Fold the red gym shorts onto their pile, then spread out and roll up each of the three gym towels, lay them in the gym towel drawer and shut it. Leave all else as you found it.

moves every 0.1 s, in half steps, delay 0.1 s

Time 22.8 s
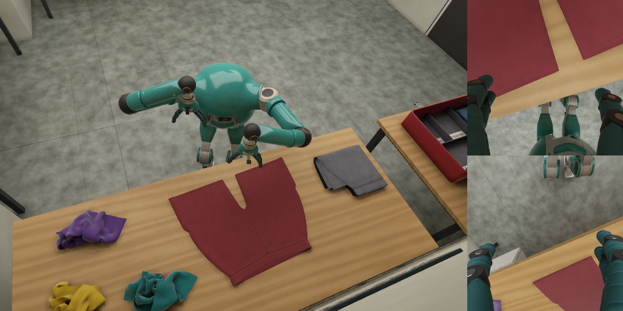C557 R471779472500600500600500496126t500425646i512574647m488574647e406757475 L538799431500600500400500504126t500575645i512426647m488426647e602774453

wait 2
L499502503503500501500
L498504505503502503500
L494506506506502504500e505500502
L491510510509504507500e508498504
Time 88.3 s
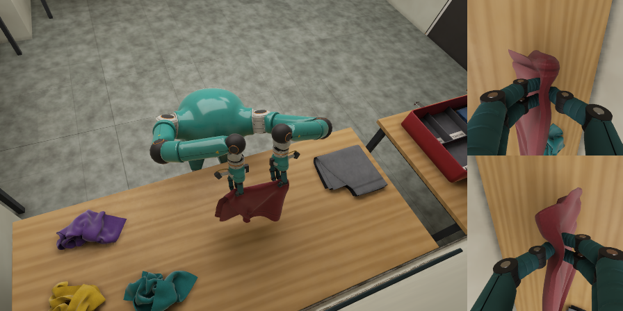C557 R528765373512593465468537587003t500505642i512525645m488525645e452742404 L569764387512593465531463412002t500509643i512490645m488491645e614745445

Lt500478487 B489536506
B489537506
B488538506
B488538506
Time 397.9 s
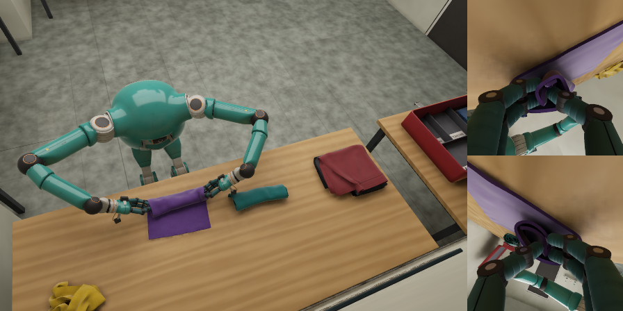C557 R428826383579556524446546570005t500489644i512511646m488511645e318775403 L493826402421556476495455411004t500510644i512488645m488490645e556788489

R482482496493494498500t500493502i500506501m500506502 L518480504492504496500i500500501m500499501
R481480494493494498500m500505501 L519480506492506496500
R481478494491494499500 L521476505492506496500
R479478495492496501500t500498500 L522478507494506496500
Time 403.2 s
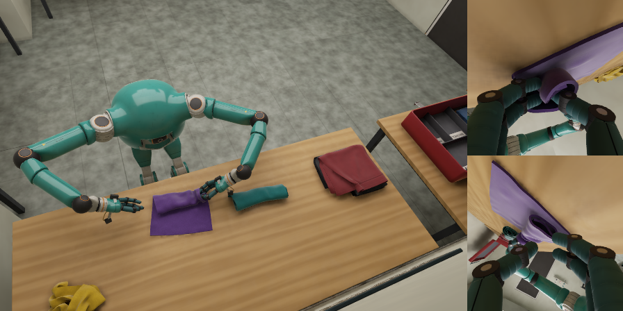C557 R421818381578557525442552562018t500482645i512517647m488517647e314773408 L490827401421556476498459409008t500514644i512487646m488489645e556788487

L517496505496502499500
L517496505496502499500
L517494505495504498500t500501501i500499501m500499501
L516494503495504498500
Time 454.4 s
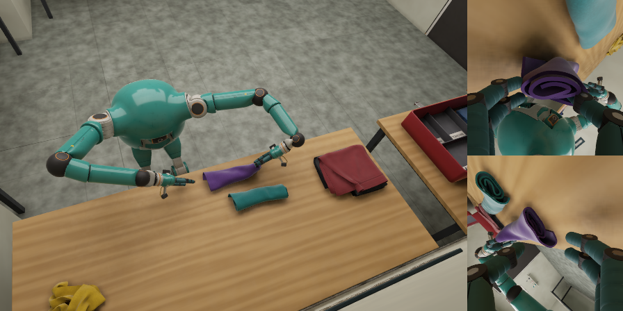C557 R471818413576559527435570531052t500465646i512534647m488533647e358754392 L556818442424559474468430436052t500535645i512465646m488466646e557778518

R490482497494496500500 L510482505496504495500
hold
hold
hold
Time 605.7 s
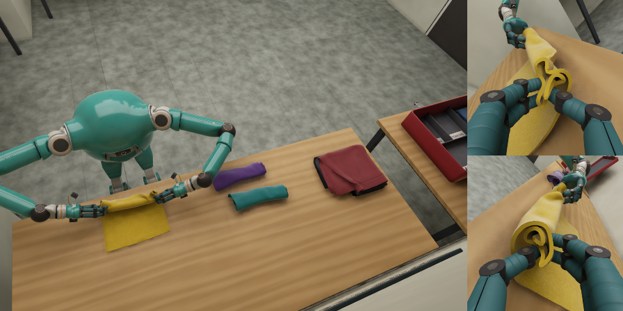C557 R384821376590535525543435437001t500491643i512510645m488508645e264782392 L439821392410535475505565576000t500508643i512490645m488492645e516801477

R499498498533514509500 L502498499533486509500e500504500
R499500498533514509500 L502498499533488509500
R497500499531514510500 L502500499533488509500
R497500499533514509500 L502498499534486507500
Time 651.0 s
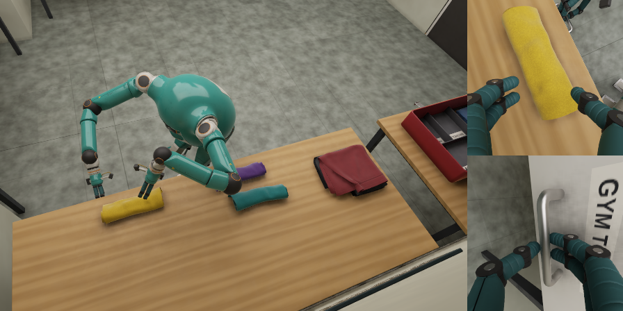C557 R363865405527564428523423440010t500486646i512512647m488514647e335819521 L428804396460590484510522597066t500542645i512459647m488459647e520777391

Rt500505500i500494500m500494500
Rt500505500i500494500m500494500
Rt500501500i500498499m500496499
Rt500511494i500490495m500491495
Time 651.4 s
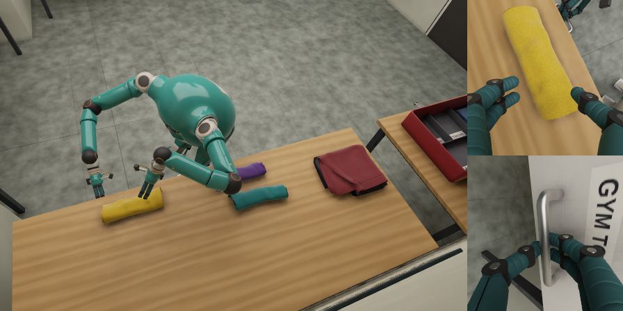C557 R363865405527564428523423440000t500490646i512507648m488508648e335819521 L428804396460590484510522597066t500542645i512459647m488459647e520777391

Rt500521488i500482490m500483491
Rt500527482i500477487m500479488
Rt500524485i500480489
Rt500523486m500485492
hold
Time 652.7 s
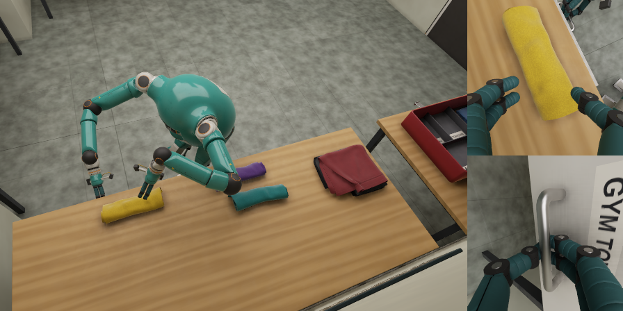C557 R363867406527564428522423440000t500496643i512501644m488501644e335819522 L428804396460590484510522597066t500542645i512459647m488459647e520777391

R495490515
R494490513
R494490513
R494490513
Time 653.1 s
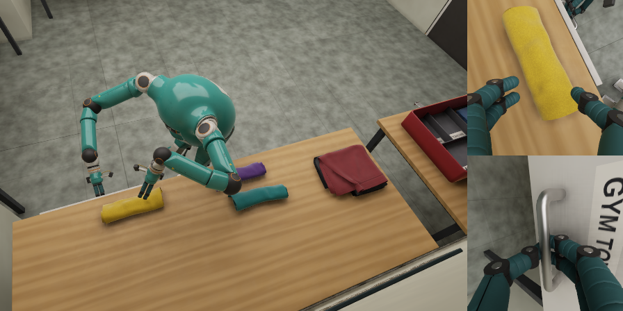C557 R362867408527564428522423440000t500496643i512501644m488501644e334819524 L428804396460590484510522597066t500542645i512459647m488459647e520777391

R495490515
R495490515
R494490513
R496490512
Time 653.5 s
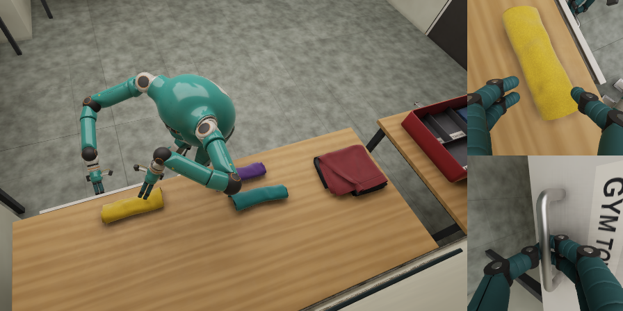C557 R361867410527564428522423440000t500496643i512501644m488501644e334819526 L428804396460590484510522597066t500542645i512459647m488459647e520777391

hold
R498490505
hold
R499490503501500502500
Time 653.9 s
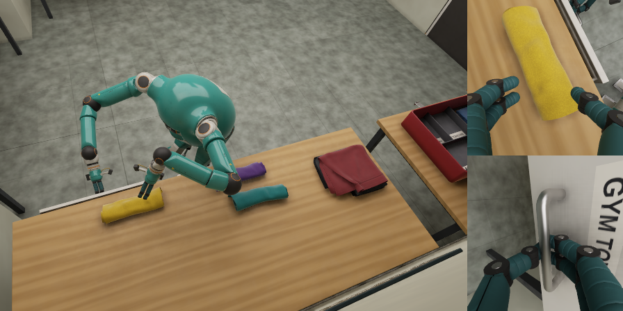C557 R361867412527564428522423440000t500496643i512501644m488501644e333818528 L428804396460590484510522597066t500542645i512459647m488459647e520777391

hold
hold
R498490505
R493492517
R487492530
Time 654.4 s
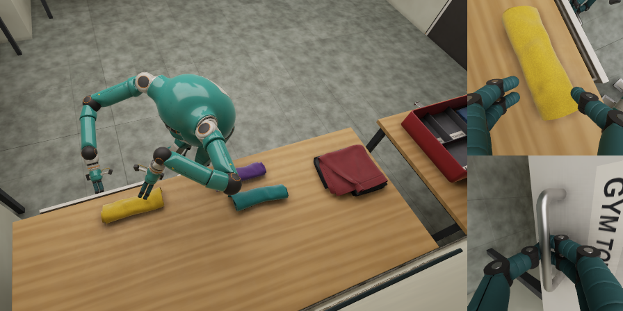C557 R360867412527564428523423440000t500496643i512501644m488501644e333818528 L428804396460590484510522597066t500542645i512459647m488459647e520777391

R486492537
R486492539
R486492537
R486492537
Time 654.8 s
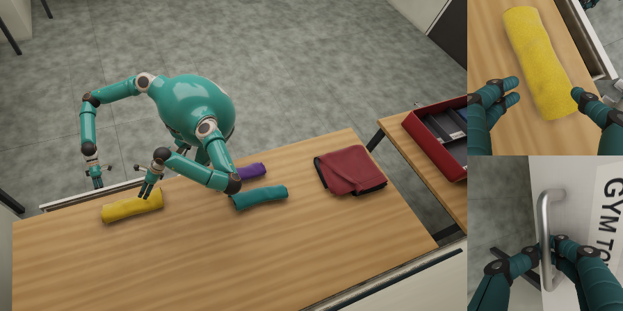C557 R358867418526564428523423440000t500496643i512501644m488501644e332817534 L428804396460590484510522597066t500542645i512459647m488459647e520777391

R486492537
R486492537
R486492537
R486492537
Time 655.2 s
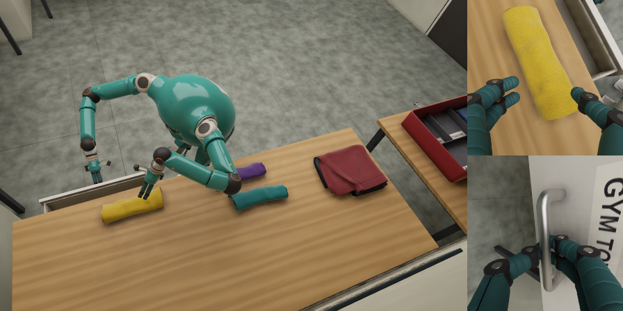C557 R355867426526564428523423440000t500496643i512501644m488501644e330816541 L428804396460590484510522597066t500542645i512459647m488459647e520777391

R486494537
R488494536
R488494536
R486494537
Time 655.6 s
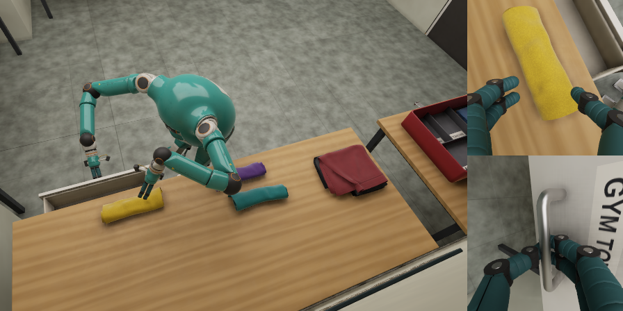C557 R352867433526564428523423440000t500496643i512501644m488501644e330814548 L428804396460590484510522597066t500542645i512459647m488459647e520777391

R486494537
R486494539
R486494537
R488494536
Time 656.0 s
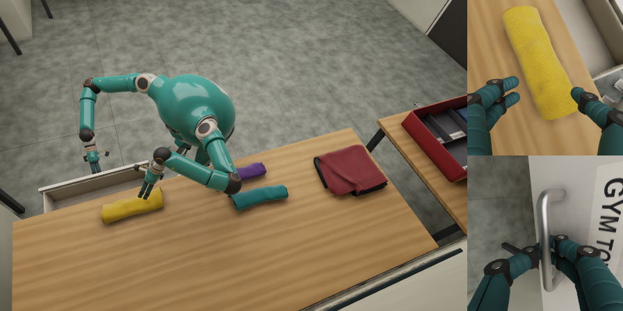C557 R350867440526564428523423440000t500496643i512501644m488501644e329812555 L428804396460590484510522597066t500542645i512459647m488459647e520777391

R488494536
R486494537
R486496539
R488496536
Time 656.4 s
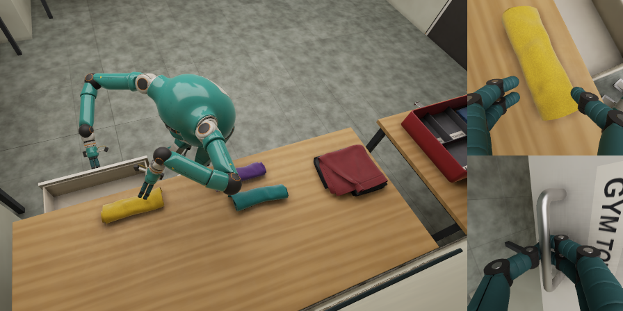C557 R347867447527564428523423440000t500496643i512500644m488501644e330809562 L428804396460590484510522597066t500542645i512459647m488459647e520777391

hold
hold
Ri500484491
hold
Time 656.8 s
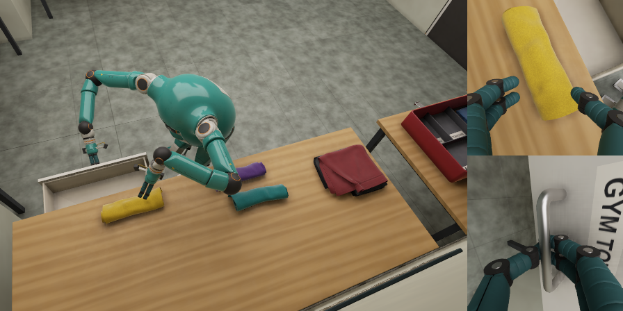C557 R345867451526564428523423440000t500496643i512500644m488501644e330808566 L428804396460590484510522597066t500542645i512459647m488459647e520777391

R499494504
R499494509
R496496512
R497496514
R495496515
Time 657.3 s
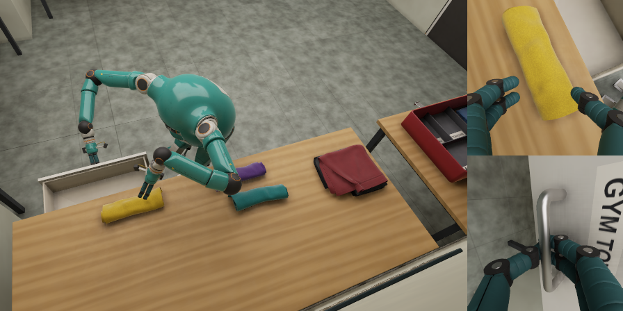C557 R345867453527564428523423440000t500496643i512500644m488501644e331807567 L428804396460590484510522597066t500542645i512459647m488459647e520777391

R495496515
R495494517
R495496515500500500500
R497496514
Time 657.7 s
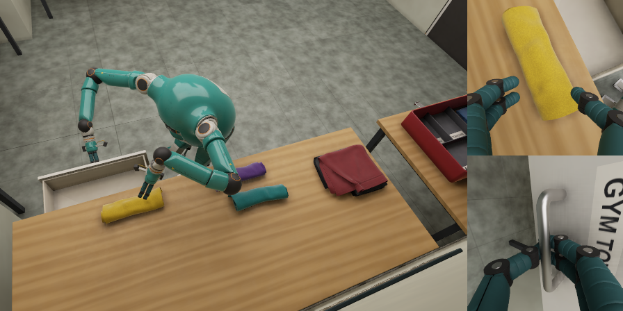C557 R344867455527564428523423440000t500496643i512500644m488501644e331806569 L428804396460590484510522597066t500542645i512459647m488459647e520777391

R497496514
R495496515
R495496517
R495496517
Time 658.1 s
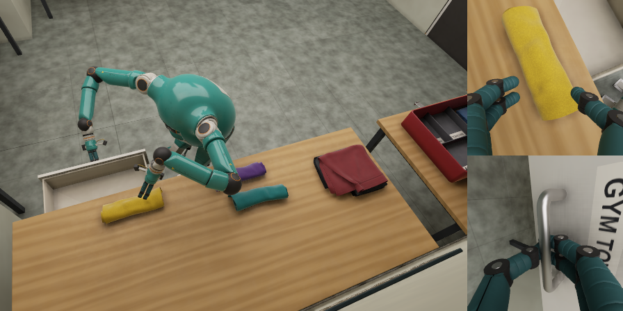C557 R343867457527564428523423440000t500496643i512500644m488501644e331806571 L428804396460590484510522597066t500542645i512459647m488459647e520777391

R497496514
R497496514
R495496515
R495494517
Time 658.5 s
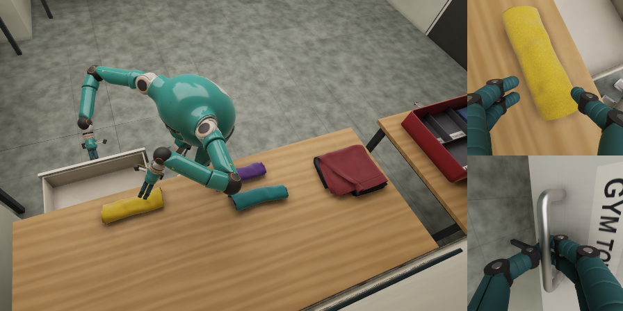C557 R342867460527564428523423440000t500496643i512500644m488501644e332805573 L428804396460590484510522597066t500542645i512459647m488459647e520777391

R495494517
R495496515
R497496514
R497496514
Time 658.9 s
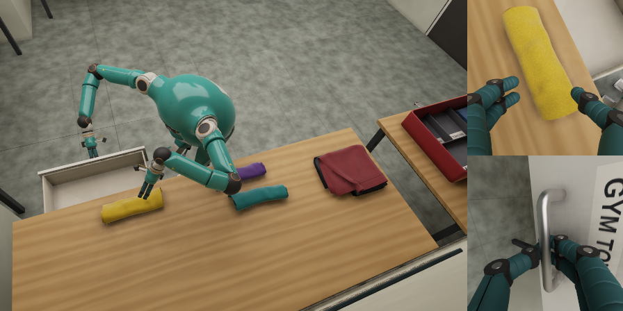C557 R341867462527564428523423440000t500496643i512500644m488501644e332804575 L428804396460590484510522597066t500542645i512459647m488459647e520777391

R495496515
R495496517
R495496517
R497496514
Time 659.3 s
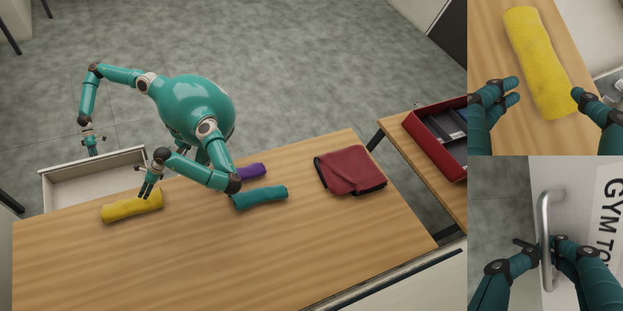C557 R340867464527564428523423440000t500496643i512500644m488501644e333803576 L428804396460590484510522597066t500542645i512459647m488459647e520777391

R497496514
R497496516
R495496517
R497496514
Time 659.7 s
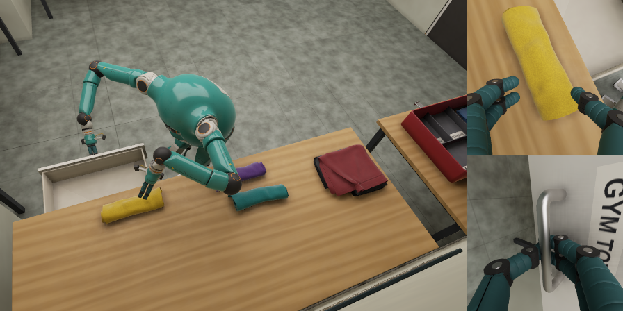C557 R340867467527564428523423440000t500496643i512500644m488501644e334802578 L428804396460590484510522597066t500542645i512459647m488459647e520777391

R497496514
R497496516
R495496517
R497496516
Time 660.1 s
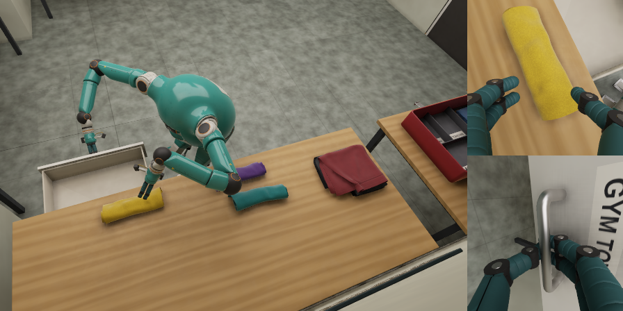C557 R339867469527564428523423440000t500496643i512500644m488501644e334801580 L428804396460590484510522597066t500542645i512459647m488459647e520777391

R497496514
R497496514
R497496516
R497496516
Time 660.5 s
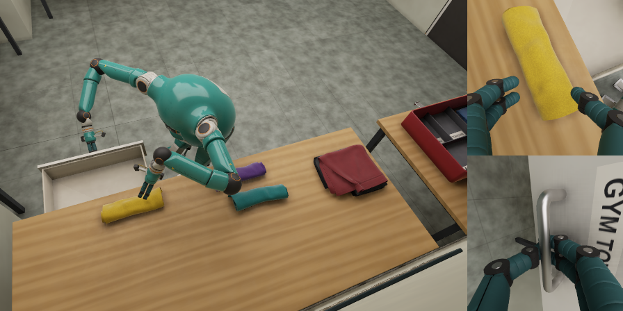C557 R338867471527564428523423440000t500496643i512500644m488501644e335800581 L428804396460590484510522597066t500542645i512459647m488459647e520777391

R497496514
R497496514
R497496516
R495496517
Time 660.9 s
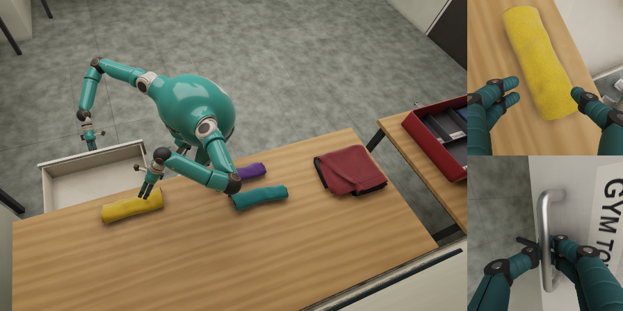C557 R337867473527564428523423440000t500496643i512500644m488501644e335799583 L428804396460590484510522597066t500542645i512459647m488459647e520777391

R497496516e503482508
R497498516
R497498514
R495496517
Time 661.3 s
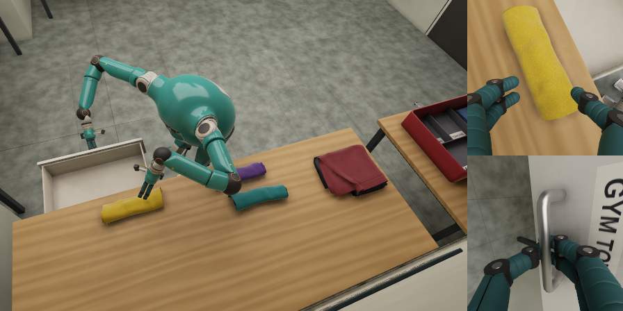C557 R336867476527564428523423441000t500496643i512500644m488501644e336797584 L428804396460590484510522597066t500542645i512459647m488459647e520777391

R495496517
R497498516t500522486
R497496514
R497496516
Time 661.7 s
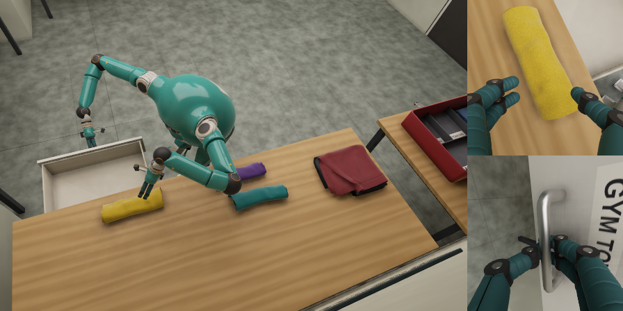C557 R335867478527564428523423441000t500496643i512500644m488501644e337796586 L428804396460590484510522597066t500542645i512459647m488459647e520777391

R497496516
R497496516
R495498517
R495498517
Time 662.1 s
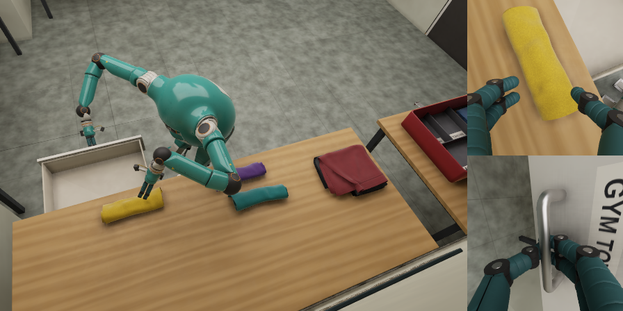C557 R334867481527564428523423441000t500496643i512500644m488501644e337795587 L428804396460590484510522597066t500542645i512459647m488459647e520777391

R497496516
R497496516
R497498514
R497498514
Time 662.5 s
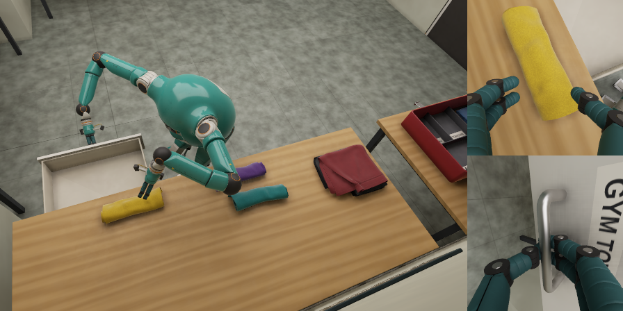C557 R333867483527564428523423440000t500496643i512500644m488501644e338793588 L428804396460590484510522597066t500542645i512459647m488459647e520777391

hold
hold
hold
L487508494505490496500t500505500i500495500m500495500
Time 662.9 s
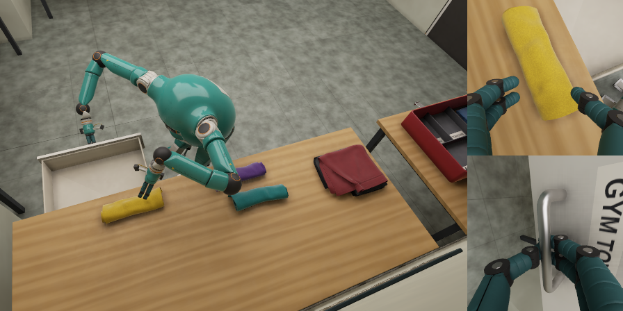C557 R333867484527564428523423441000t500496643i512500644m488501644e338793589 L428804396460590484510522597066t500542645i512459647m488459647e520777391

L472516487512480491500t500513500i500487500m500487500
L464520483513476489500t500518500i500479500m500479500
L467520484513474489500t500518500i500480500m500480500
L467520486511474490500t500514500
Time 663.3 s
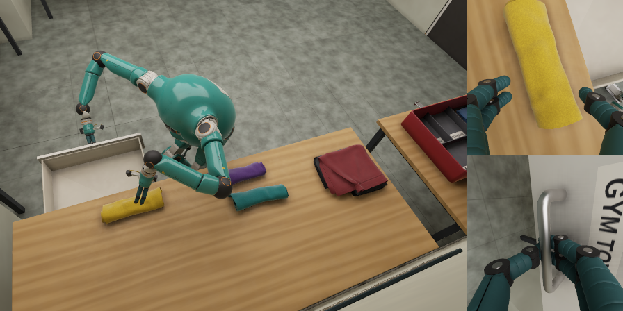C557 R333867484527564428523423440000t500497643i512500644m488501644e338793589 L422808393469594486497513599095t500556646i512444647m488444647e510780388

L466520487511476490500
L466520487511476490500
L467520484513476489500
L466518482513476489500
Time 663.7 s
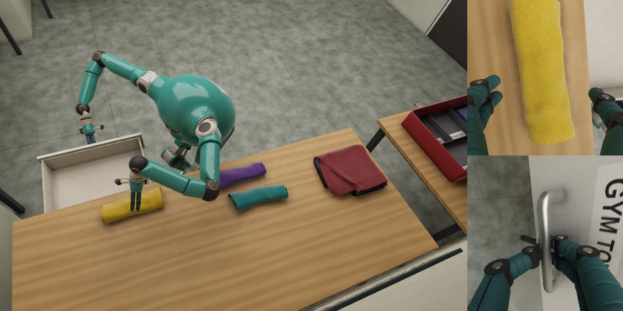C557 R333867484527564428523423440000t500497643i512500644m488501644e338793589 L415812390479597490479505598114t500567646i512435647m488435647e497783385

L469518486512478491500t500499500
L480512492506486494500
hold
hold
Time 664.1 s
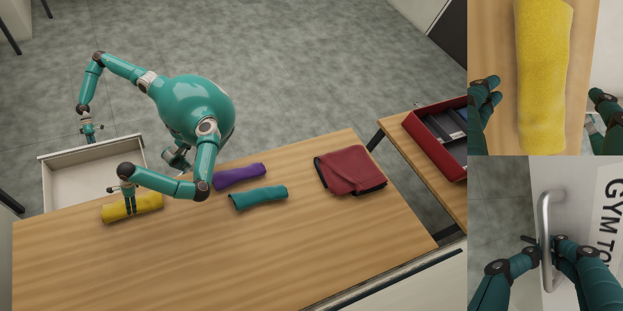C557 R333867484527564428523423440000t500497643i512500644m488501644e338793589 L409815388486599495467500594114t500566646i512435647m488435647e488785385

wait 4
L502498499
hold
hold
hold
L500512500
